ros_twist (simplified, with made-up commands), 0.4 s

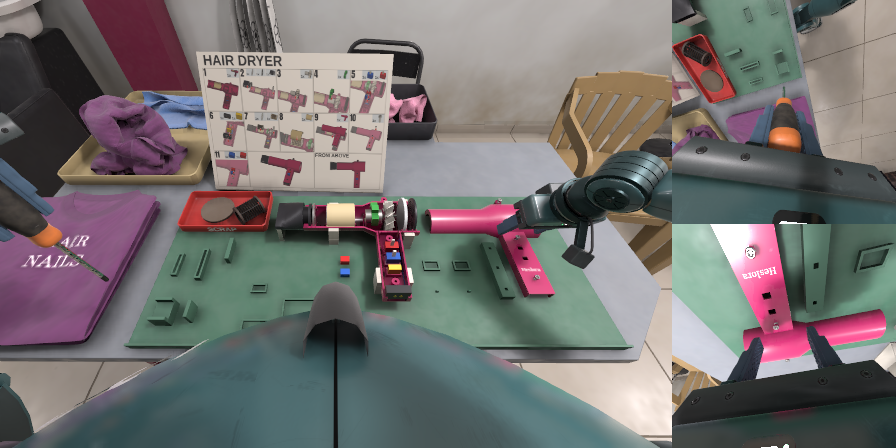R 445 -365 68, 37 0 -93, -2 100 -1, 61. L 295 331 284, 1 0 -100, -86 50 -1, 29. Base. Head 0 52. Camera 105 0 509, 62 0 -78, 0 -100 0

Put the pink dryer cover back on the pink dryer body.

right_twist: {linear: {x: -0.001, y: -0.018, z: -0.009}, angular: {x: 0.01, y: -0.03, z: -0.05}}
right_gripper: {position: 0.061}
left_twist: {linear: {x: 0.000, y: 0.000, z: 0.000}, angular: {x: 0.00, y: 0.00, z: 0.00}}
left_gripper: {position: 0.000}
cmd_vel: {linear: {x: 0.000, y: 0.000}, angular: {z: 0.000}}
head: {pan: 0.00, tilt: 0.00}
